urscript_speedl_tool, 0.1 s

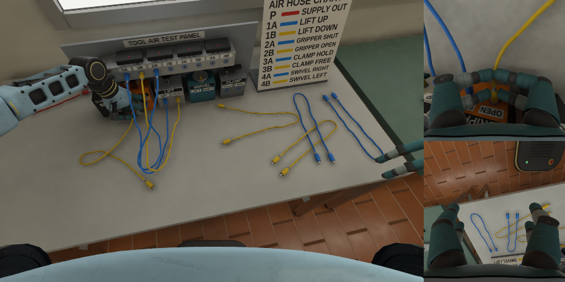R 449 424 182, 0 100 0, -100 0 0, 112, tips 19 -66 131, 19 66 131, -19 66 131, -19 -66 131. L -272 586 447, 22 97 8, -95 23 -18, 0, tips 19 6 108, 19 -7 108, -19 -12 107, -19 11 107. Base. Head 0 60. Camera 615, 0 86 50, 100 0 0

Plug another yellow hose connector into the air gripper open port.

speedl(in_tool([0.000, 0.000, 0.000, 0.00, 0.00, 0.00]), a=5) # right
rq_move(0) # right
set_thumb([0.000, 0.000, 0.000]) # right
set_index([0.000, 0.000, 0.000]) # right
set_middle([0.000, 0.000, 0.000]) # right
set_ring([0.000, 0.000, 0.000]) # right
speedl(in_tool([0.004, 0.001, -0.027, 0.00, 0.00, 0.00]), a=5) # left
rq_move(255) # left
set_thumb([0.000, 0.059, 0.020]) # left
set_index([0.000, -0.065, 0.039]) # left
set_middle([0.000, -0.043, 0.038]) # left
set_ring([0.000, 0.047, 0.036]) # left
set_base([0.000, 0.000, 0.00])
set_head([0.00, 0.00])
